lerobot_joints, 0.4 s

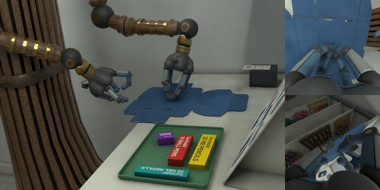R joints -11 -39 -18 104 6 -24 -14, 285 45 827, 52 46 -72, 65 32 68, 15, tips 0 0 179, 34 0 132, 0 34 132, -35 0 132. L joints -2 2 -6 84 18 -98 55, 472 102 823, -24 -27 -93, -64 -68 36, 0, tips 0 8 180, 10 0 180, 1 -9 179, -9 -1 180. Torso joints 623. Base. Camera 836 -1154 1254, -35 89 -30, 94 34 -9
{"right_j1.pos": -11.3, "right_j2.pos": -39.2, "right_j3.pos": -18.2, "right_j4.pos": 104.1, "right_j5.pos": 6.4, "right_j6.pos": -24.4, "right_j7.pos": -14.1, "right_grip.pos": 7, "right_thumb_x.pos": 0.0, "right_thumb_y.pos": 0.0, "right_thumb_z.pos": 178.7, "right_index_x.pos": 34.2, "right_index_y.pos": 0.2, "right_index_z.pos": 132.1, "right_middle_x.pos": -0.1, "right_middle_y.pos": 34.2, "right_middle_z.pos": 132.0, "right_ring_x.pos": -34.7, "right_ring_y.pos": 0.0, "right_ring_z.pos": 131.8, "left_j1.pos": -1.8, "left_j2.pos": 1.8, "left_j3.pos": -6.2, "left_j4.pos": 84.4, "left_j5.pos": 17.9, "left_j6.pos": -97.9, "left_j7.pos": 55.2, "left_grip.pos": 0, "left_thumb_x.pos": 0.0, "left_thumb_y.pos": 8.3, "left_thumb_z.pos": 179.6, "left_index_x.pos": 10.2, "left_index_y.pos": 0.3, "left_index_z.pos": 179.8, "left_middle_x.pos": 0.7, "left_middle_y.pos": -8.8, "left_middle_z.pos": 179.3, "left_ring_x.pos": -9.1, "left_ring_y.pos": -0.6, "left_ring_z.pos": 179.7, "t1.pos": 623.3, "forward.pos": 0.0, "left.pos": 0.0, "turn_left.pos": 0.0}

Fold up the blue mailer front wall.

{"right_j1.pos": -11.9, "right_j2.pos": -32.6, "right_j3.pos": -20.5, "right_j4.pos": 94.4, "right_j5.pos": 6.0, "right_j6.pos": -18.3, "right_j7.pos": -14.6, "right_grip.pos": 8, "right_thumb_x.pos": 0.0, "right_thumb_y.pos": -0.8, "right_thumb_z.pos": 179.0, "right_index_x.pos": 34.3, "right_index_y.pos": 0.2, "right_index_z.pos": 132.0, "right_middle_x.pos": -0.1, "right_middle_y.pos": 34.2, "right_middle_z.pos": 131.9, "right_ring_x.pos": -34.8, "right_ring_y.pos": 0.0, "right_ring_z.pos": 131.8, "left_j1.pos": -1.7, "left_j2.pos": 1.6, "left_j3.pos": -6.1, "left_j4.pos": 83.6, "left_j5.pos": 18.1, "left_j6.pos": -96.7, "left_j7.pos": 54.7, "left_grip.pos": 0, "left_thumb_x.pos": 0.0, "left_thumb_y.pos": -19.6, "left_thumb_z.pos": 159.6, "left_index_x.pos": -29.0, "left_index_y.pos": 0.1, "left_index_z.pos": 149.2, "left_middle_x.pos": -0.1, "left_middle_y.pos": 29.5, "left_middle_z.pos": 148.7, "left_ring_x.pos": 30.4, "left_ring_y.pos": 0.1, "left_ring_z.pos": 148.9, "t1.pos": 622.1, "forward.pos": 0.1, "left.pos": -0.1, "turn_left.pos": 0.0}
